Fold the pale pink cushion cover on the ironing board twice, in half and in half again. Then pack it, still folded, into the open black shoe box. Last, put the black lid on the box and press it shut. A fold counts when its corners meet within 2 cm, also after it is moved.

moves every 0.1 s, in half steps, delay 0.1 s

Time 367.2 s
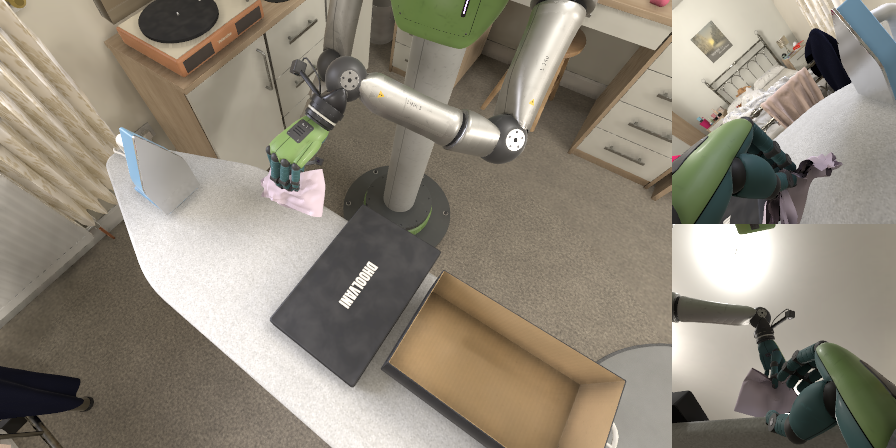C562 R476679388532465412495407536038t515520624i521573625m504573625r487574622l472575609e498667470 L474643355478595479569531566000t514462626i520449626m503451626r488453622l472451609e582634373

hold
hold
hold
hold
hold
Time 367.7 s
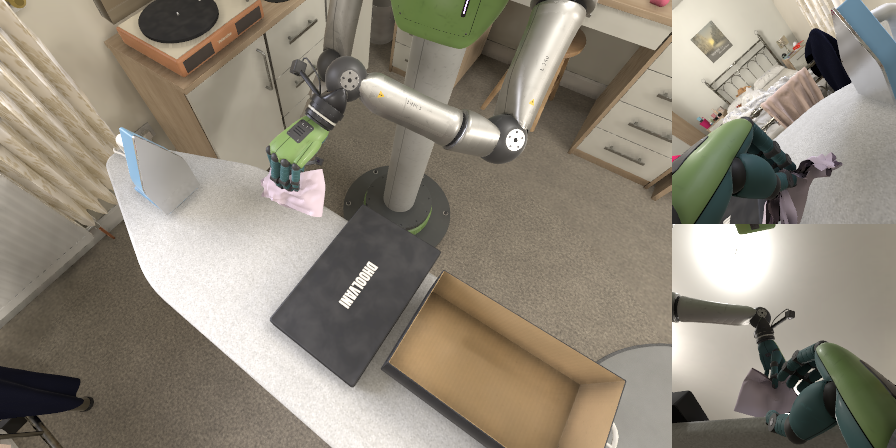C562 R476679388532465412495407536038t515520624i521573625m504573625r487574622l472575609e498667470 L474643355478595479569531566000t514462626i520449626m503451626r488453622l472451609e582634373

R496492509507504501500t500497500i500503500m500504500r500504500l500504500e511512537 L517484482500490500500
R492484515513510500500t500493500i500507500m500508500r500507500l501507500 L535468460500480500500
R494482522516512500500 L549456448500474500500
R491482521516512500500l500504500 L555452441500470500500
R491480521518512499500 L557448437500468500500
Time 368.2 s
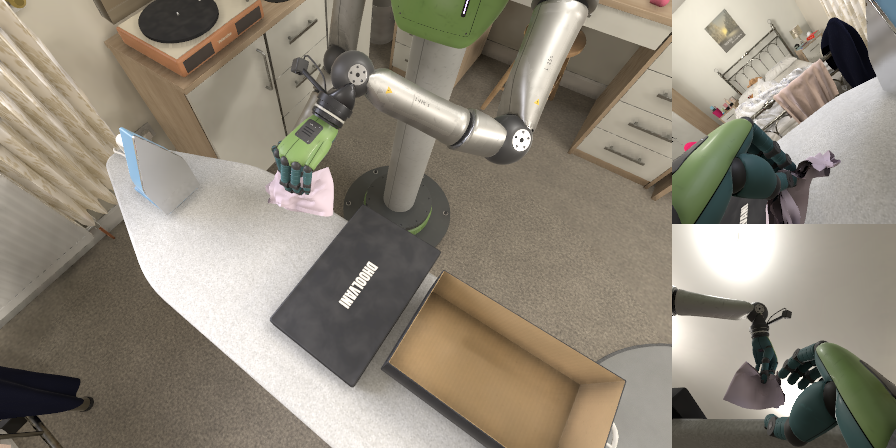C562 R475677390527472408497404528049t515515624i521579625m504579625r487579622l473581609e503671481 L480637348480595476560531574000t514462626i520449626m503451626r488453622l472451609e584632371

R491480521518512499500 L557448437500468500500e510470476
R491482521516512500500 L559452436499468498500
R491482521516512500500 L560454434499468498500
R493480520515512499500 L560462438500468500500
R493480520515514499500 L563472436500468500500
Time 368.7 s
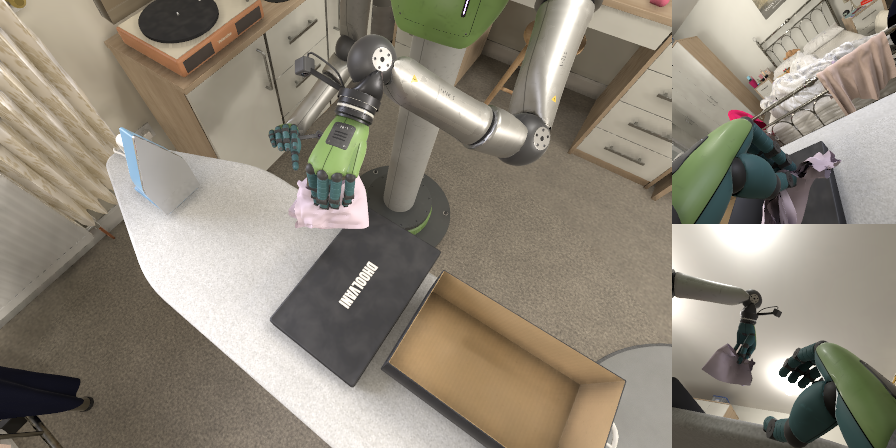C562 R472672396516488402500401513052t515514624i521580625m504581625r487580622l472583609e511673497 L496624331488595472536531588000t514462626i520449626m503451626r488453622l472451609e587626366

R493482517516512500500 L565484435497468499500
R492482518518512499500e517494548 L567488434497466499500e524484485
R492482518516512500500 L569492433497466499500e525484484
R493482517516512500500 L571492434496466500500e525486487
R492480518516512500500 L572494432495466498500
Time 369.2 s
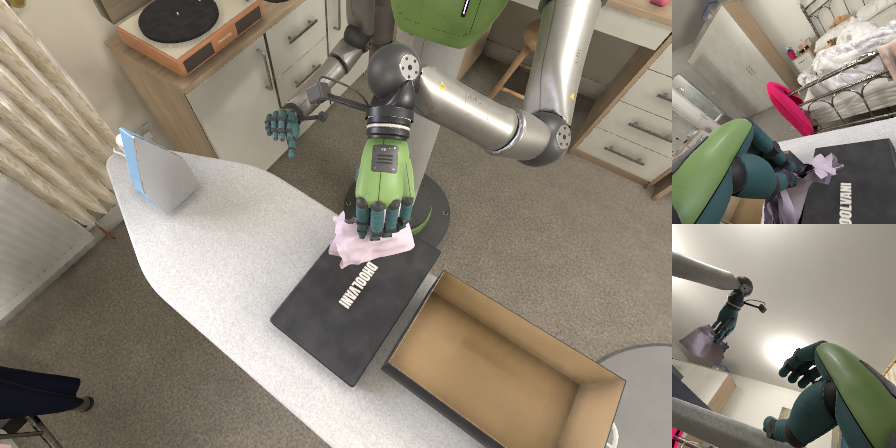C562 R470668401505503400500400497052t515514624i521580625m504581625r487580622l472583609e517671510 L515618313498595468507532594000t514462626i520449626m503451626r488453622l472451609e593622362

R492482518515512499500 L570492432497468499500
R495490512 L570492432497466499500
R499496503503502501500 L572494432497466499500
L569494433497466499500e512478489
L569494433496466500500e509476488
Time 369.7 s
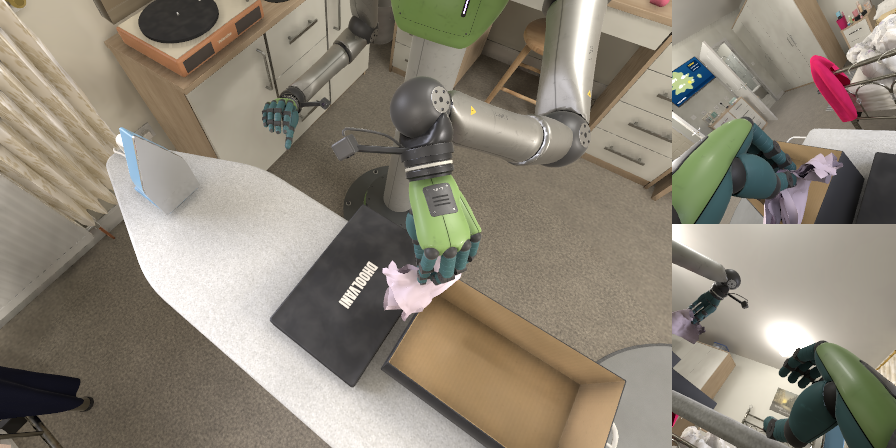C562 R468665404497514401499401486052t515514624i521580625m504581625r487580622l472583609e520670517 L535616294509594466478535591000t514462626i520449626m503451626r488453622l472451609e598618359

L567498434495472498500e513482491
L570506432496476497500e519486492
L571510434496482497500
L573514433496484497500
L573516433495484498500
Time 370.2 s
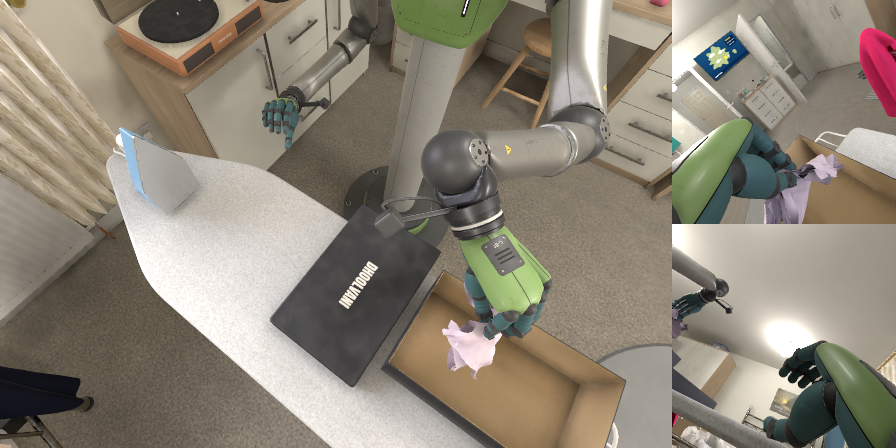C562 R468664404497514401500401486052t515514624i521580625m504581625r487580622l472583609e520670517 L554617276518592466457538582000t514462626i520449626m503451626r488453622l472451609e602613356

L571518434495484498500
L573518433495484498500
L570524435495484498500
L559542445493486495500
L545566457489492492500e504510503
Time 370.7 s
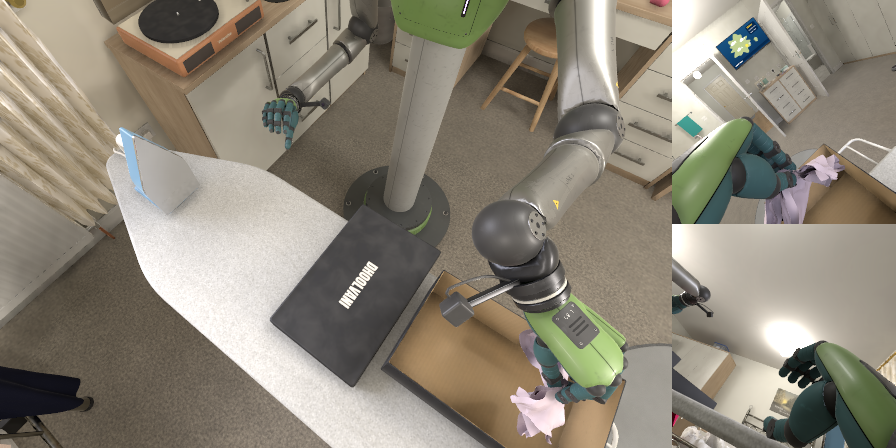C562 R468664404497514401500401486052t515514624i521580625m504581625r487580622l472583609e520670517 L573621260524591466447542574000t514462626i520449626m503451626r488453622l472451609e605610355

L526580477488496491500e507526508
L515584490488498491500e504534512
L503572496489500492500
L501558497492500493500
L500534500495500496500
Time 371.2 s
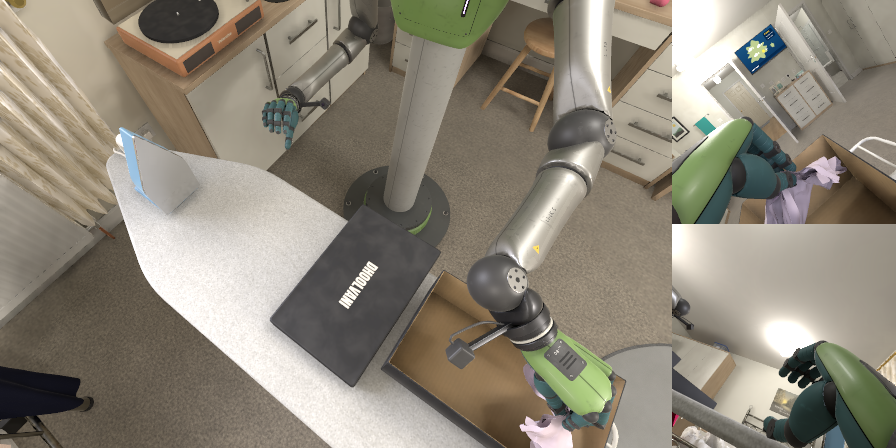C562 R468664404497514401500401486052t515514624i521580625m504581625r487580622l472583609e520670517 L582639252533585459446552566000t514462626i520449626m503451626r488453622l472451609e605616357

hold
hold
hold
hold
hold
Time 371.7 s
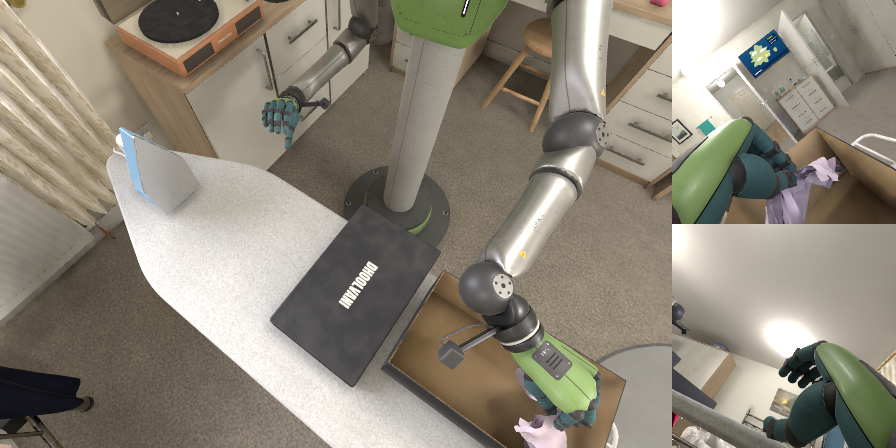C562 R468664404497514401500401486052t515514624i521580625m504581625r487580622l472583609e520670517 L582645252535583457448556564000t514462626i520449626m503451626r488453622l472451609e604618358

hold
hold
hold
hold
hold
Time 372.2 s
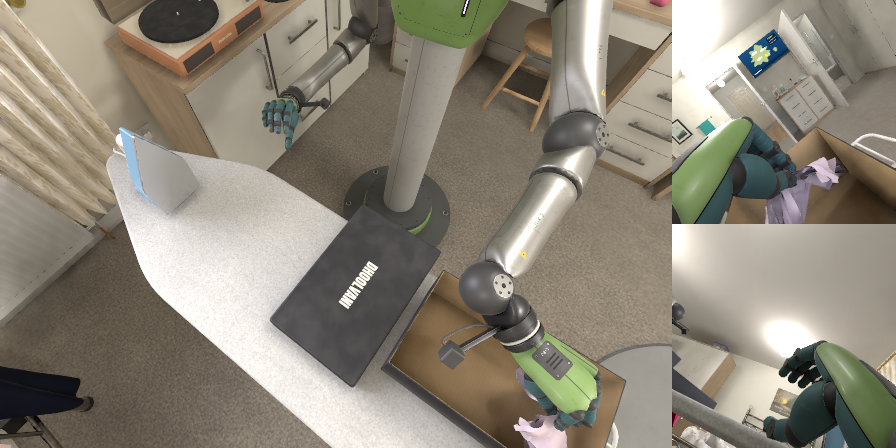C562 R468664404497514401500401486052t515514624i521580625m504581625r487580622l472583609e520670517 L582645252535583457448556565000t514462626i520449626m503451626r488453622l472451609e604618358

hold
L500504500
L500522500497500499500
L498542505496500497500
L494548514
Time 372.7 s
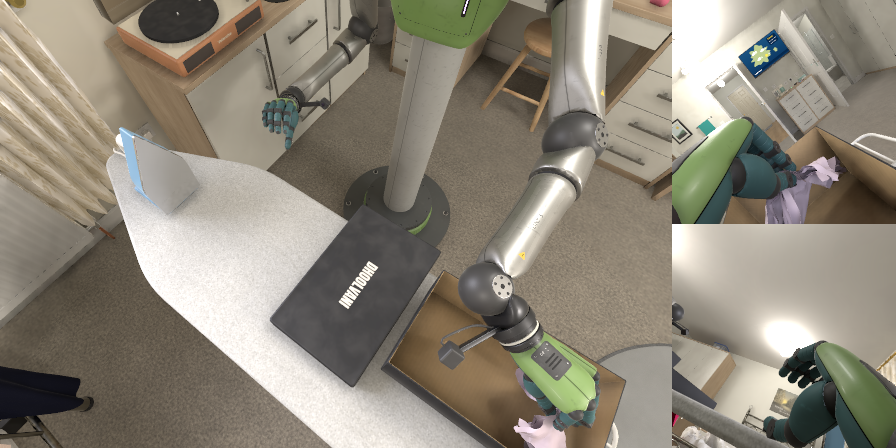C562 R468664404497514401500401486052t515514624i521580625m504581625r487580622l472583609e520670517 L582647252535583456448556564000t514462626i520449626m503451626r488453622l472451609e604619358

L486544525501500502500
L481536533507500505500
L476530536511500508500
L474526532512500509500
L476524527512500509500
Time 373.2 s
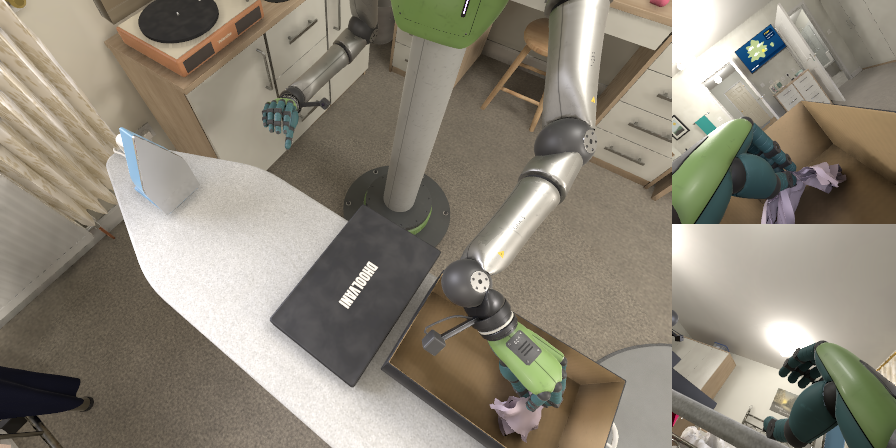C562 R468664404497514401500401486052t515514624i521580625m504581625r487580622l472583609e520670517 L578658259533585459446553566000t514462626i520449626m503451626r488453622l472451609e605625361

L485514515
hold
hold
hold
hold
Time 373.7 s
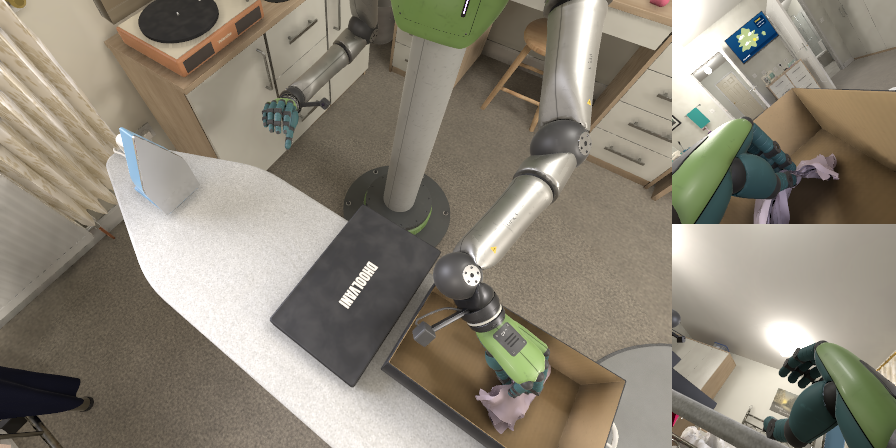C562 R468664404497514401500401486052t515514624i521580625m504581625r487580622l472583609e520670517 L575661263530588464444547569000t514462626i520449626m503451626r488453622l472451609e604627362

L488504507505500504500
L476506515509500509500
L471508518512502509500
L473512517512500509500
L475516516512500509500
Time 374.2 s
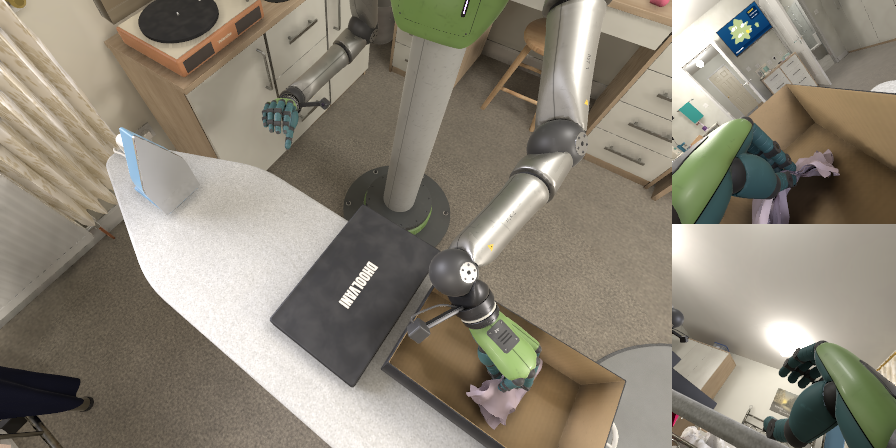C562 R468664404497514401500401486052t515514624i521580625m504581625r487580622l472583609e520670517 L571663265525591468443540571000t514462626i520449626m503451626r488453622l472451609e602627362

L475516513512500509500
L482524509513500511500
L488526507512500509500
L496518505
L498506501
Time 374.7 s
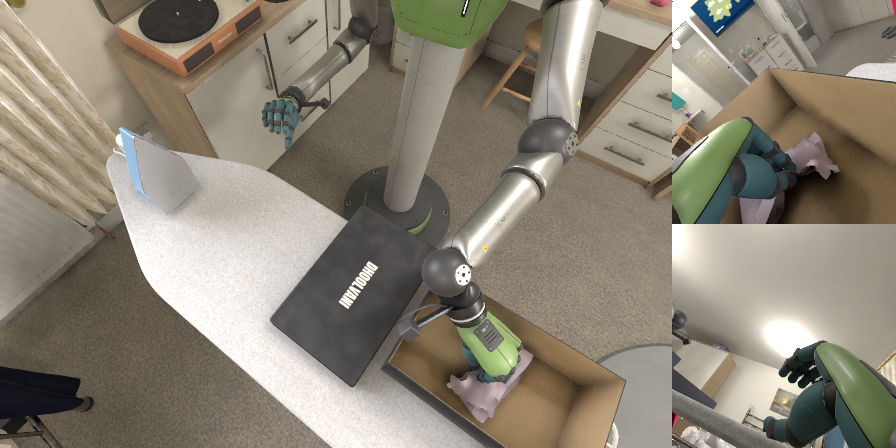C562 R468664404497514401500401486052t515514624i521580625m504581625r487580622l472583609e520670517 L565668269517596478439528575000t514462626i520449626m503451626r488453622l472451609e598627363

hold
hold
hold
L500502500t503482493i500510496m501504497r500499500l500498501
L499504503t502492496i501498500m501496499r499493500l499493501
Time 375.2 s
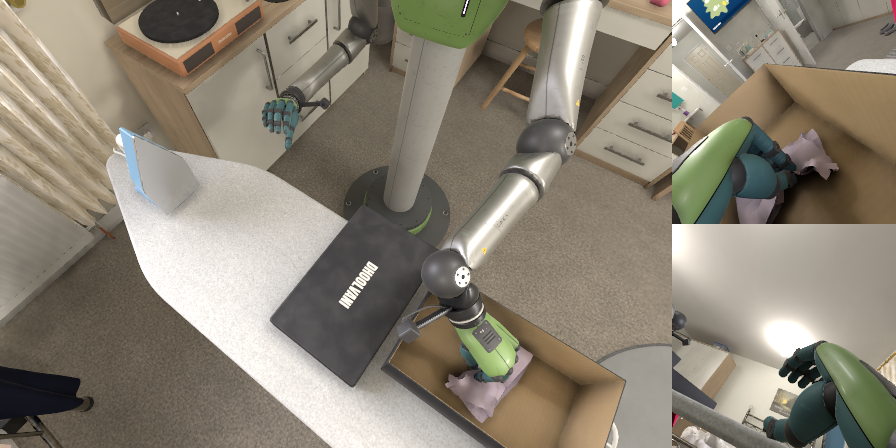C562 R468664404497514401500401486052t515514624i521580625m504581625r487580622l472583609e520670517 L565669269516597480439526575000t514462626i520449626m503451626r488453622l472451609e598627363

Lt501505498i501489500m501486499r499483500l499485501
L497500504t501511499i500485500m500481502r500485500l500484500
L497498504t500514500i499485500m500486500r501492499
L497496504t500509501i500492500r501493500l501494499
L499494503m500499499l501496499
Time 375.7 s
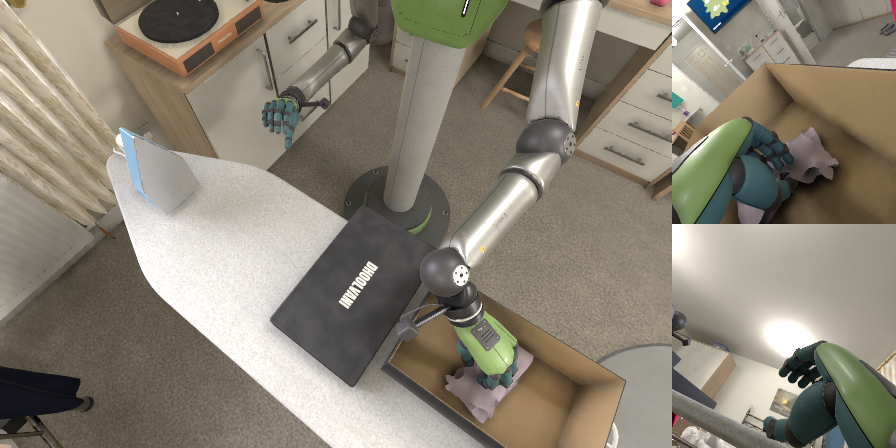C562 R468664404497514401500401486052t515514624i521580625m504581625r487580622l472583609e520670517 L564670270516597480439526575016t515468624i521438626m504436626r487438622l472436610e598628364

L499492503
L498476501i500501500l500498500e510490493
L496456502t500501500i500499500m500499500r500498500l500498500
L496442502501500502500t500502500i500497500m500497500r500497500l500497500
L493438504504500503500
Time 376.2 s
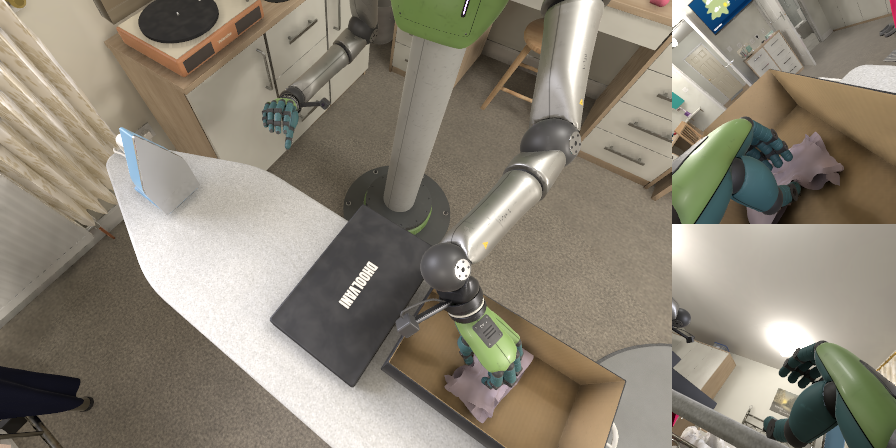C562 R468664404497514401500401486052t515514624i521580625m504581625r487580622l472583609e520670517 L564664271516597480439526575026t515474625i521433626m504433625r488432622l473430609e600626362

L491438505504500503500
L489440506504500503500
L489450506506500503500
L490458503
L494476501
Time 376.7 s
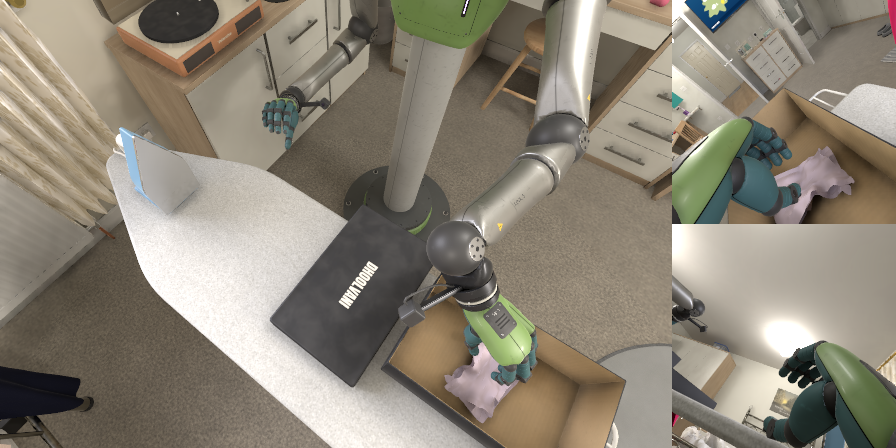C562 R468664404497514401500401486052t515514624i521580625m504581625r487580622l472583609e520670517 L561648272514598483438522576031t515476625i521430626m504430625r488430622l473428609e599621360

L498492501
hold
hold
Lt505499500i500496500m500499500
Lt529485497i501478500m500488503r499494501l499499500
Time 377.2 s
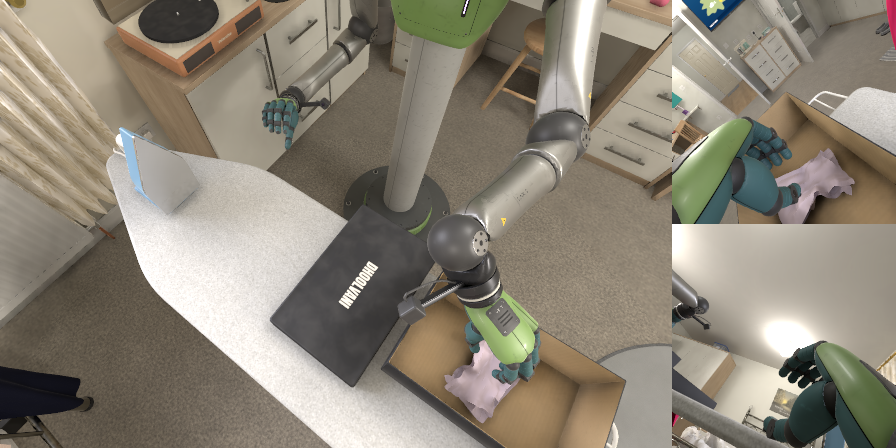C562 R468664404497514401500401486052t515514624i521580625m504581625r487580622l472583609e520670517 L560645272513598484438521576031t515476625i521430626m504430625r488430622l473428609e598619359

Lt548465485i503449489m500457501r499483502l496490500
Lt546447468i504440477m500439492r497452495l492472494
Lt520440457i504456477m501438479r496439481l490462486
Lt494450461i502478484m501458476r496448476l492465482
Lt487472479i501491492r498476485l495477483
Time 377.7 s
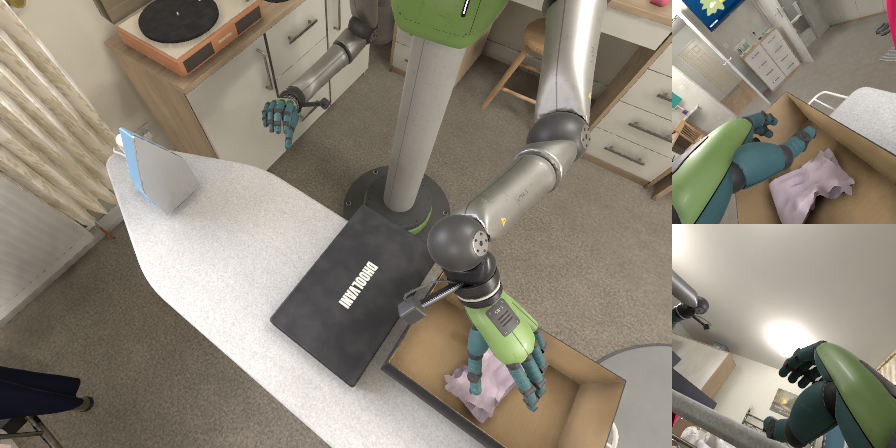C562 R468664404497514401500401486052t515514624i521580625m504581625r487580622l472583609e520670517 L560645272513598484438521576042t571425596i525368608m504369620r485384618l465402604e598619359

Lt491492496i499499500m500494494
Lt498507507i494521517m499520513r500507506l499496495
Lt494521512i490555528m499568520r502548518l502520511
Lt484534511i493579521m501599488r506589497l510560509
Lt471543501i497569507m502580459r507587460l516578482
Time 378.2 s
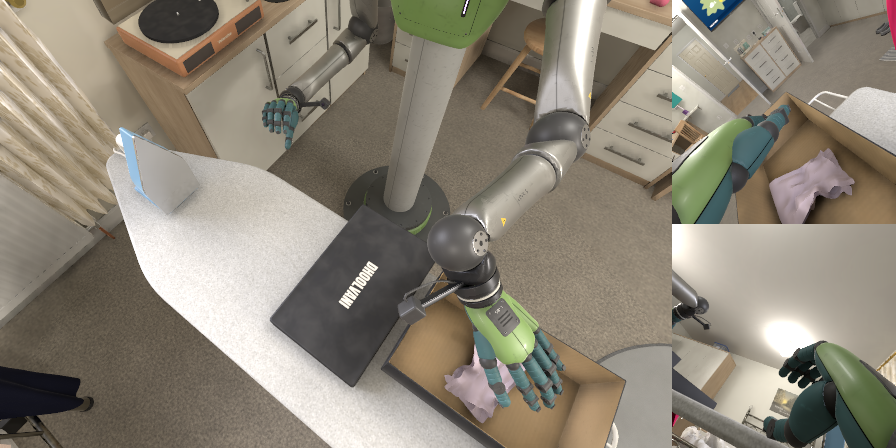C562 R468664404497514401500401486052t515514624i521580625m504581625r487580622l472583609e520670517 L560645272513598484438521576013t557406583i520382618m503375621r483374613l461384593e598619359

Lt472537494m503540452r504550450l513556459
Ll509522465
Li500505499m501502491r501502491
Lt495503496i500502500r500500494l501500494
L497504499503508501500t497502498i500503499
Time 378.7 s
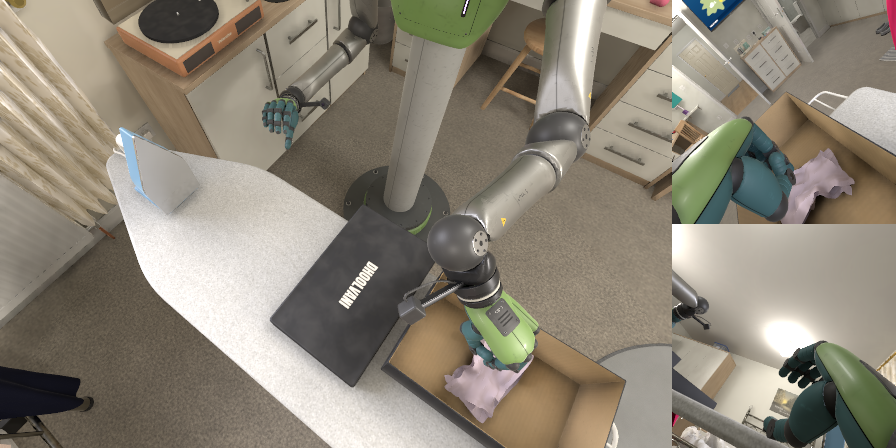C562 R468664404497514401500401486052t515514624i521580625m504581625r487580622l472583609e520670517 L560645272513598484438521576000t525454583i517449625m506457575r490460571l478462564e598619359

L493510499506522503500
L491516500509532504500r500500499
L491518500509534504500
L489520501509534504500
L488518499509536504500
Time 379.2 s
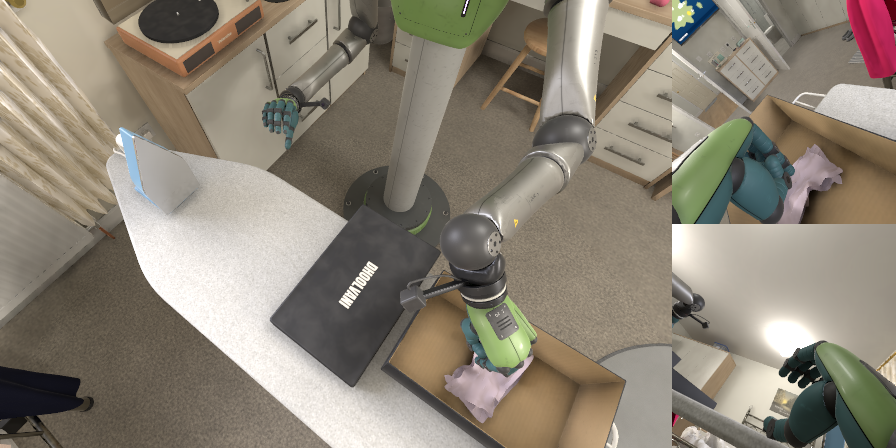C562 R468664404497514401500401486052t515514624i521580625m504581625r487580622l472583609e520670517 L558648272508599488454515588000t522455581i517452625m507456575r490460566l478461560e603622360

L490520499509536504500e527504499
L490518499509534504500
L491518500511534503500
L491518500511534503500
L491526500508528502500
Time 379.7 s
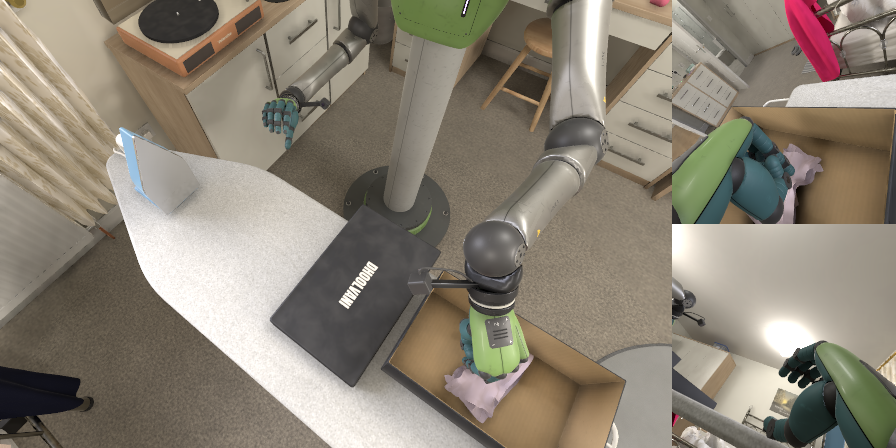C562 R468664404497514401500401486052t515514624i521580625m504581625r487580622l472583609e520670517 L555654273502600496485504599000t522455581i517452625m507456575r490460566l478461560e609624360

L491540500504518503500
L490552503503510501500
L493554504
L496540505
L499520503
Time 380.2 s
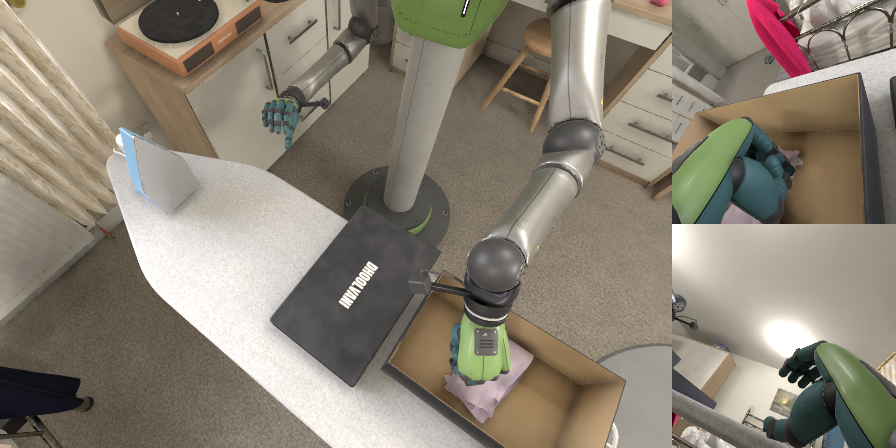C562 R468664404497514401500401486052t515514624i521580625m504581625r487580622l472583609e520670517 L553665273501600501500499600000t522455581i517452625m507456575r490460566l478461560e609627362

hold
hold
L500500500
L499504498
L499510498
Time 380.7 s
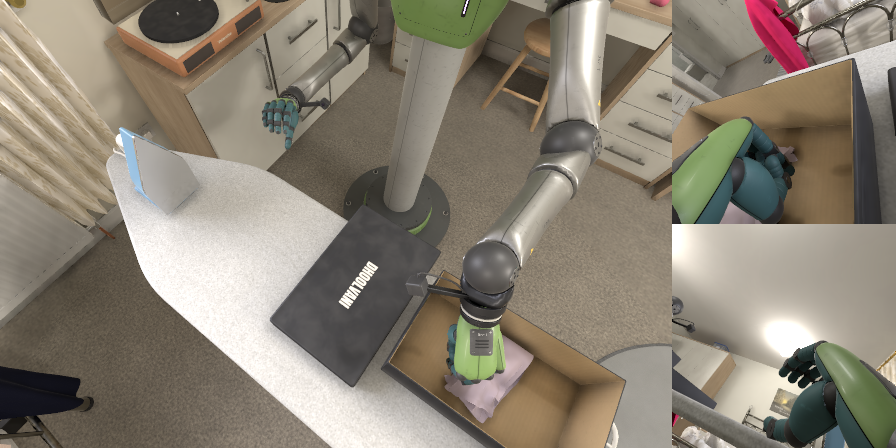C562 R468664404497514401500401486052t515514624i521580625m504581625r487580622l472583609e520670517 L553667274501600500500500600000t522455581i517452625m507456575r490460566l478461560e609628362

L499512498
L501512497
L500510496
L498512496
L499512498
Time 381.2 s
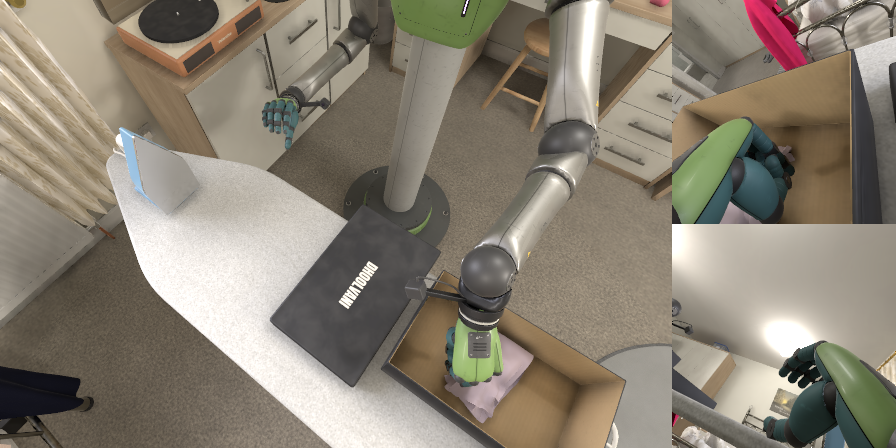C562 R468664404497514401500401486052t515514624i521580625m504581625r487580622l472583609e520670517 L553670273501600500500500600000t522455581i517452625m507456575r490460566l478461560e608628363

L501510497
L499506494
L497502490
L497500490
L498500488
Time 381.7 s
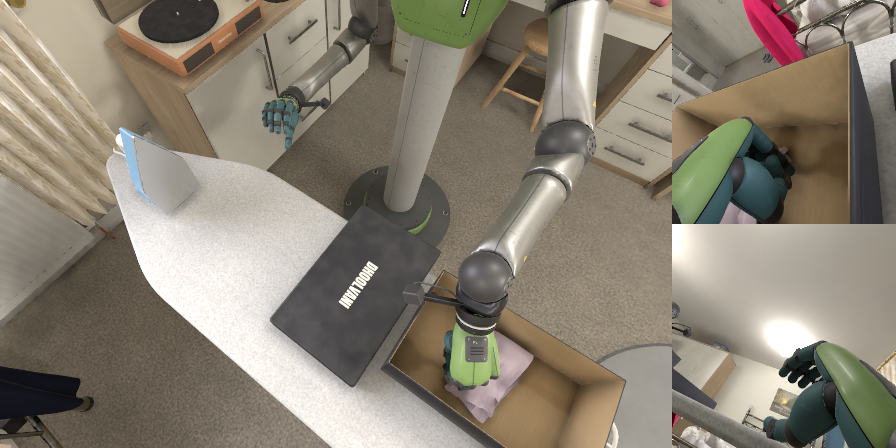C562 R468664404497514401500401486052t515514624i521580625m504581625r487580622l472583609e520670517 L552672272501600500500500600000t522455581i517452625m507456575r490460566l478461560e607628362

L498500488
L499500489
L499500489
L496498488
L497500490
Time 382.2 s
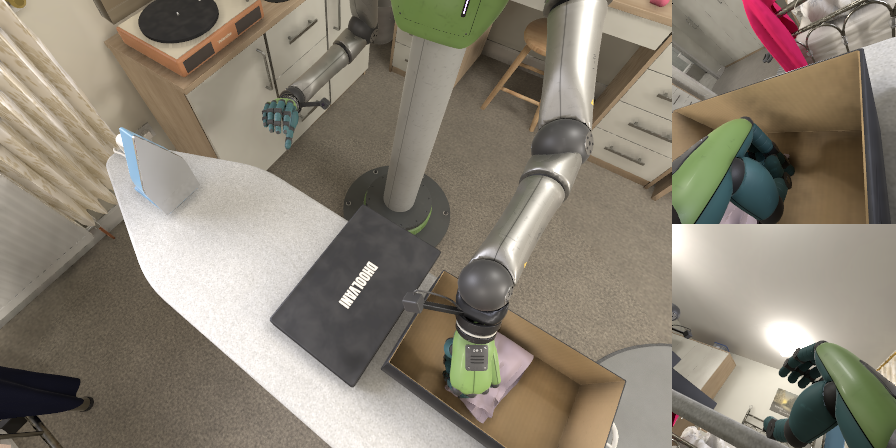C562 R468664404497514401500401486052t515514624i521580625m504581625r487580622l472583609e520670517 L552672269501600500500500600000t522455581i517452625m507456575r490460566l478461560e604626361

L499500494
L500500496
hold
hold
L501500502
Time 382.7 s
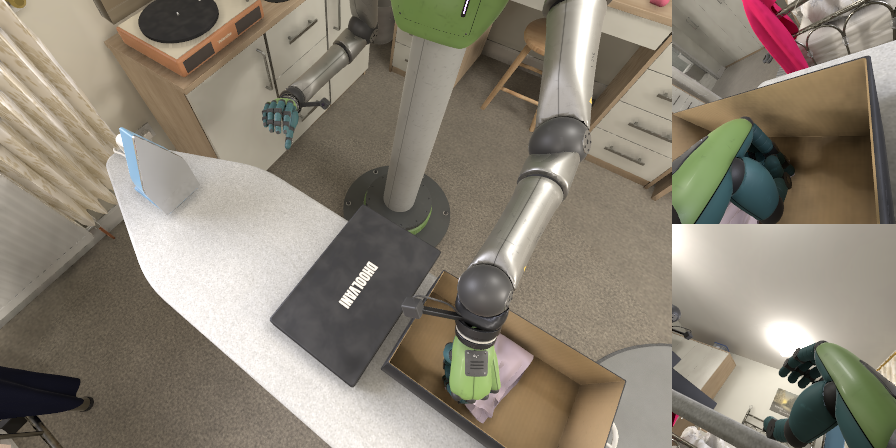C562 R468664404497514401500401486052t515514624i521580625m504581625r487580622l472583609e520670517 L552672267501600500500500600000t522455581i517452625m507456575r490460566l478461560e602624361

L501498511
L502496521
L504490528
L504482529
L504472525501500502500
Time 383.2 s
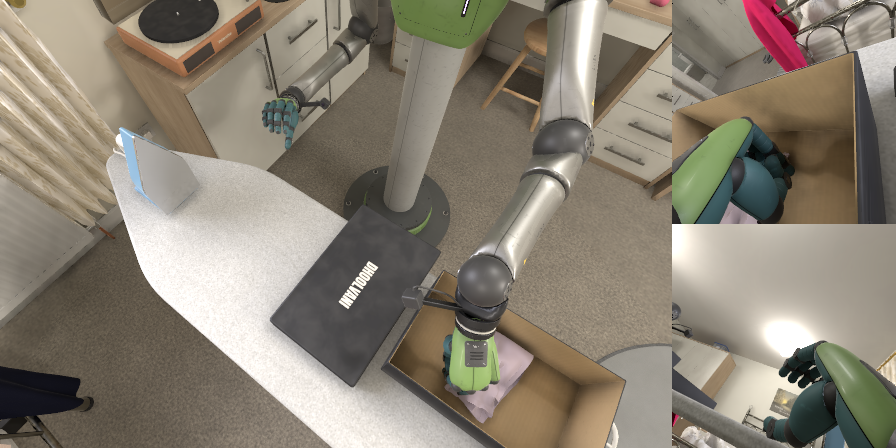C562 R468664404497514401500401486052t515514624i521580625m504581625r487580622l472583609e520670517 L552671271501600500500500600000t522455581i517452625m507456575r490460566l478461560e606627362

L503466519e523498497
L503476510
hold
hold
hold
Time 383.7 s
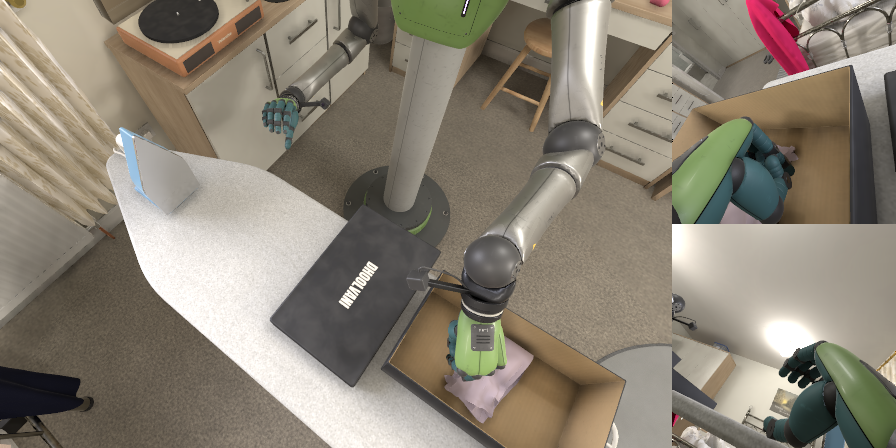C562 R468664404497514401500401486052t515514624i521580625m504581625r487580622l472583609e520670517 L553665275500600500500500600000t522455581i517452624m507456575r490460566l478461560e610628362

L498510483
L494522467
L494526467
L496524475
L499520485
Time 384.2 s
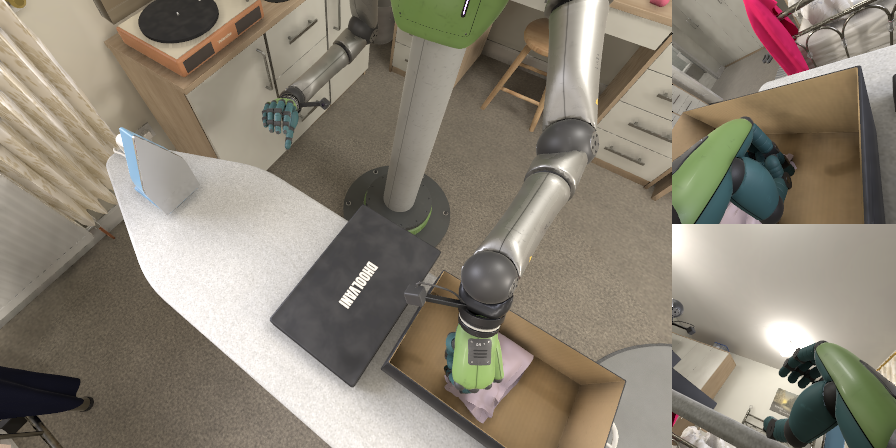C562 R468664404497514401500401486052t515514624i521580625m504581625r487580622l472583609e520670517 L552668270500600501500499600000t522455581i517452624m507456575r490460566l478461560e606625361

L499518494
L500510500
hold
hold
hold
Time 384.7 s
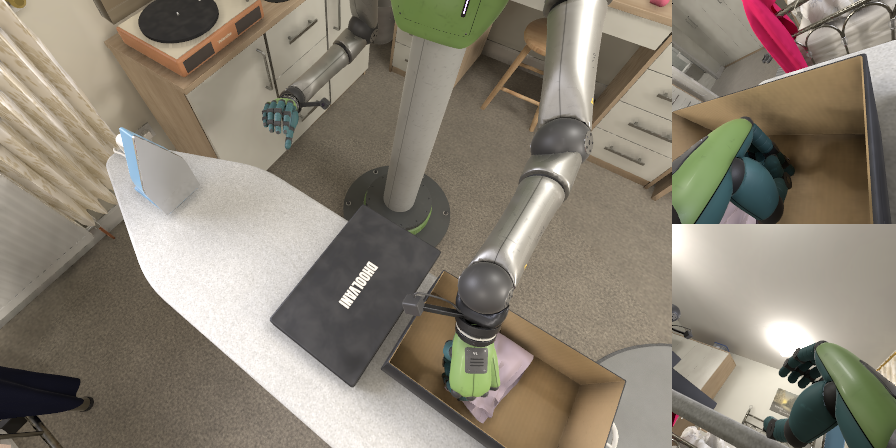C562 R468664404497514401500401486052t515514624i521580625m504581625r487580622l472583609e520670517 L551672268500600500500500600000t522455581i517452624m507456575r490460566l478461560e603625361

hold
L500502500
hold
L500502500
hold
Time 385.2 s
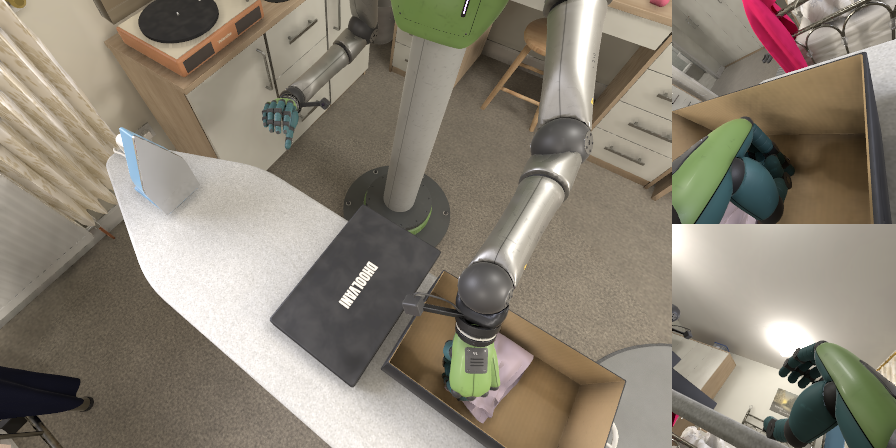C562 R468664404497514401500401486052t515514624i521580625m504581625r487580622l472583609e520670517 L552672268500600500500500600000t522455581i517452624m507456575r490460566l478461560e603625361

L500502500
hold
hold
L499502498
L499502494
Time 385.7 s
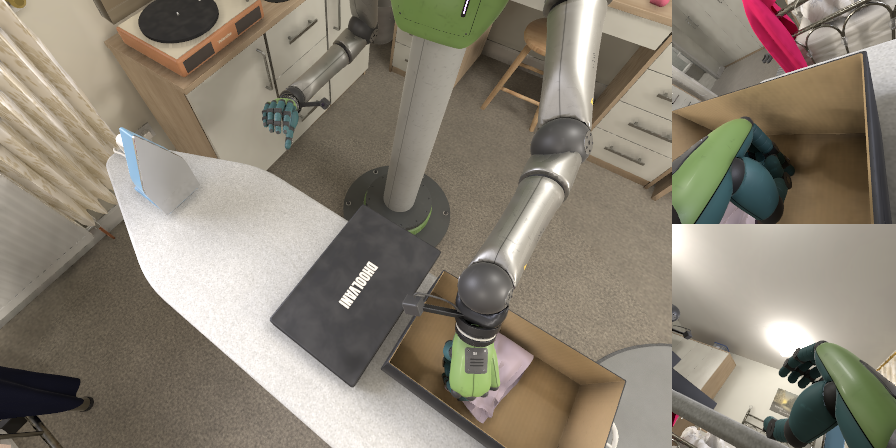C562 R468664404497514401500401486052t515514624i521580625m504581625r487580622l472583609e520670517 L552673268500600500500500600000t522455581i517452624m507456575r490460566l478461560e603625361

L498502492
L495500491
L495500491
L496502493
L499502494
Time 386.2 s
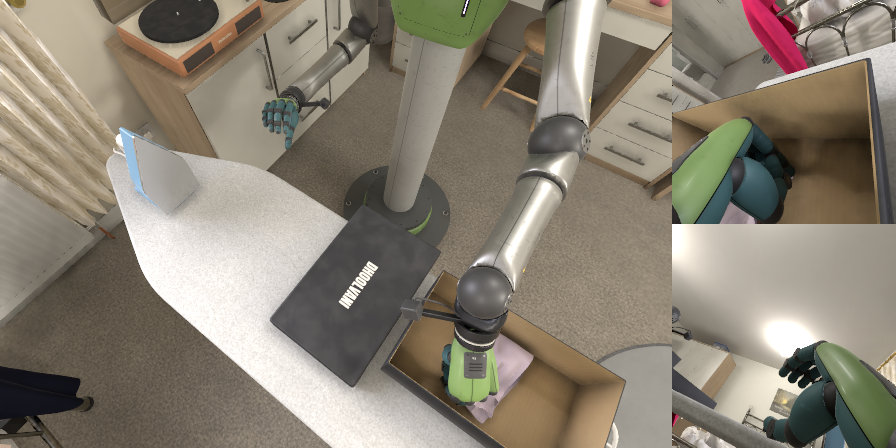C562 R468664404497514401500401486052t515514624i521580625m504581625r487580622l472583609e520670517 L551673266500600501500499600000t522455581i517453624m507456575r490460566l478461560e600623361

hold
Li500498501
hold
Li499497501
Li499496501
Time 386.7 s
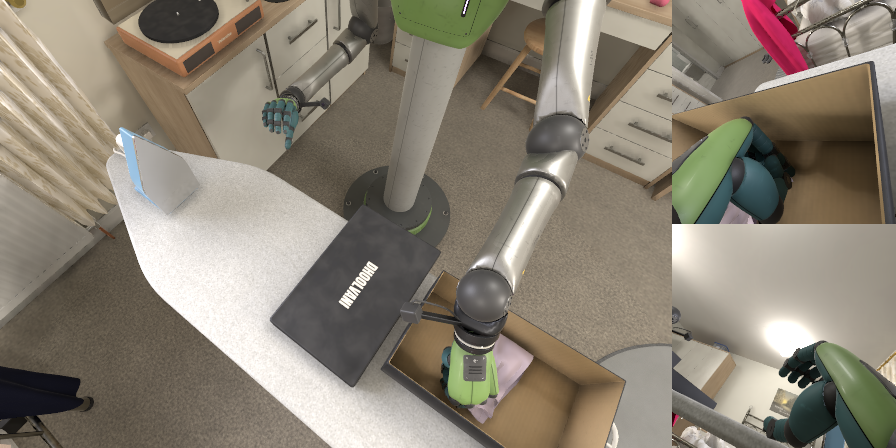C562 R468664404497514401500401486052t515514624i521580625m504581625r487580622l472583609e520670517 L551673265500600500500500600000t522456581i518454624m507456575r490460566l478461560e599622360

hold
L500498500
L500492500i499495501
L500484504i499497501
L500476509i500498501
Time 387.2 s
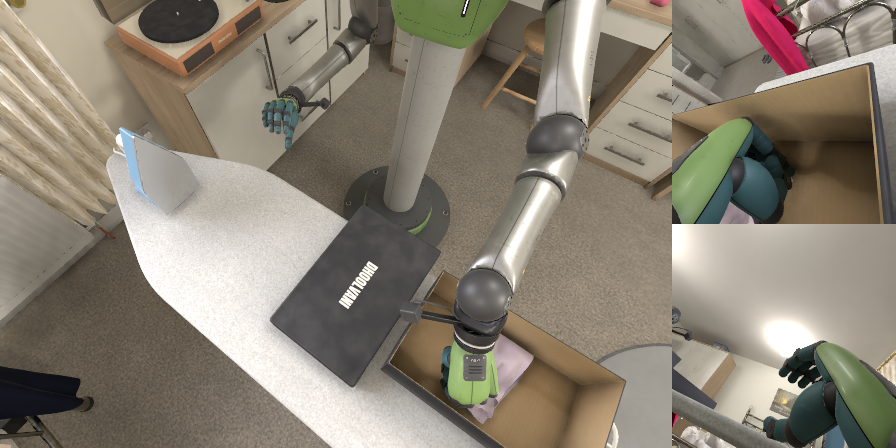C562 R468664404497514401500401486052t515514624i521580625m504581625r487580622l472583609e520670517 L551672265500600501500499600000t522456581i517453624m507456575r490460566l478461560e600622360

L502474517i500499500
L505476527i500501500
L507480535
L507480535499500498500i500501500
L505486527
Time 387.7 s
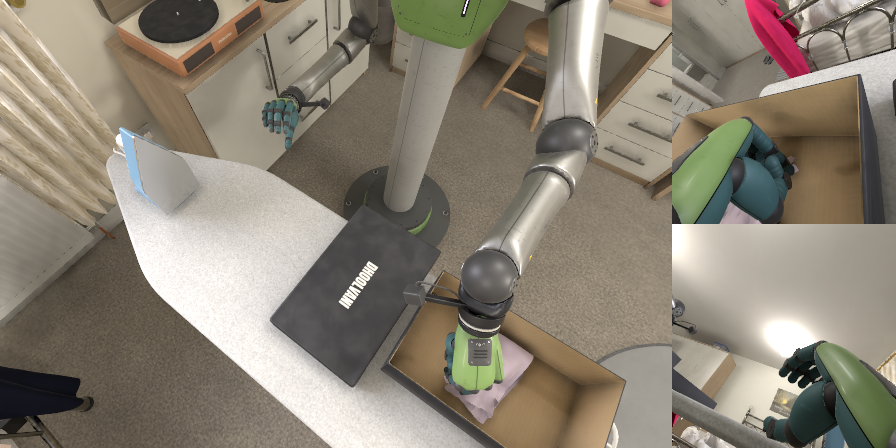C562 R468664404497514401500401486052t515514624i521580625m504581625r487580622l472583609e520670517 L552666271500600500500500600000t522456581i517452625m507456575r490460566l478461560e606626361

L502494512
hold
hold
L500500500
L501506493496498500500
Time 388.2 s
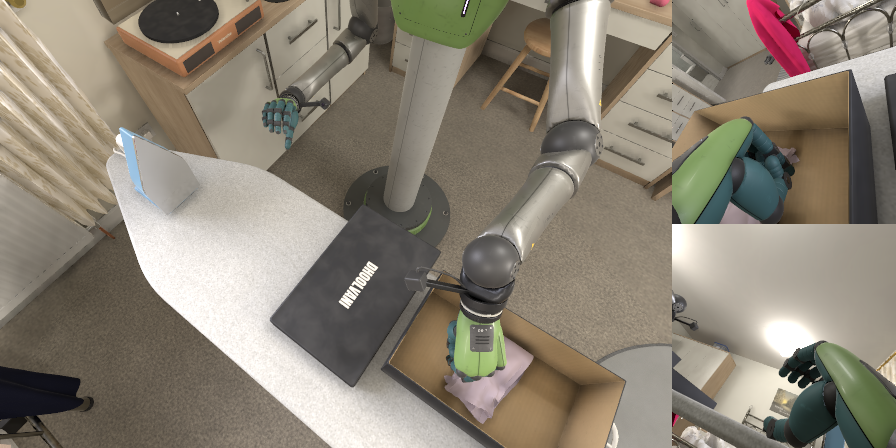C562 R468664404497514401500401486052t515514624i521580625m504581625r487580622l472583609e520670517 L552664274501600500500500600000t522456581i517452625m507456575r490460566l478461560e609627362

L499514482485492501500
L498524476478488501500
L498526479476486497500
L499524485476484497500
L498518492477486499500
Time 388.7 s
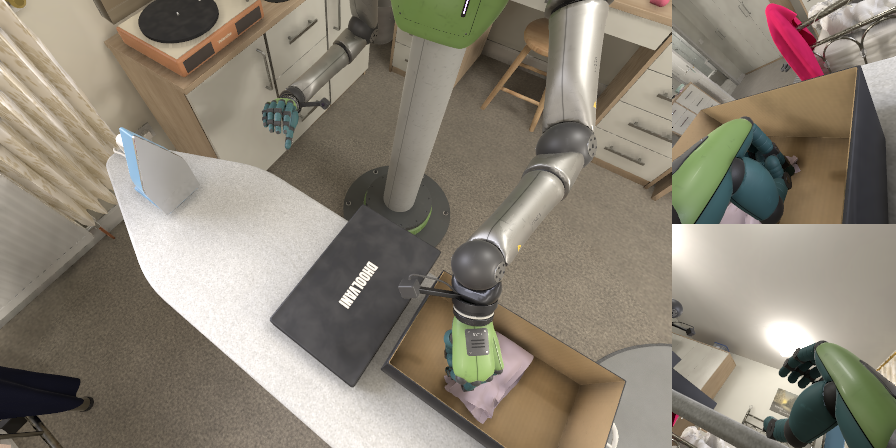C562 R468664404497514401500401486052t515514624i521580625m504581625r487580622l472583609e520670517 L552668270501599488494512599000t522456581i517452625m507456575r490460566l478461560e608630364

L499516498483490498500
L498516501
L500510500497498499500
hold
hold
